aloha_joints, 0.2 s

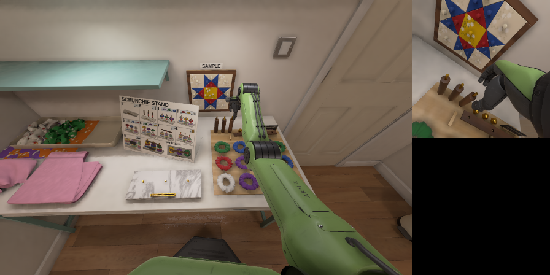R joints 61 -5 46 -70 -4, 762 -92 913, 0 1 -100, 99 12 0, 52, tips 15 13 125, 23 80 125, 6 80 126, -10 40 66. Torso joints 648. Base. Head 5 48. Camera 129 7 1402, 67 6 -74, 9 -100 0
[1.067, -0.087, 0.797, -1.221, -0.061, 0.54, 0.015, 0.013, 0.125, 0.023, 0.080, 0.125, 0.006, 0.080, 0.126, -0.010, 0.040, 0.066, 0.648, 0.000, 0.000, 0.000, 0.086, 0.837]

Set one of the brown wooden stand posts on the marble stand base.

[1.069, -0.088, 0.807, -1.232, -0.061, 0.54, 0.015, 0.014, 0.125, 0.024, 0.080, 0.125, 0.006, 0.079, 0.126, -0.010, 0.040, 0.066, 0.623, 0.000, 0.000, 0.000, 0.087, 0.840]
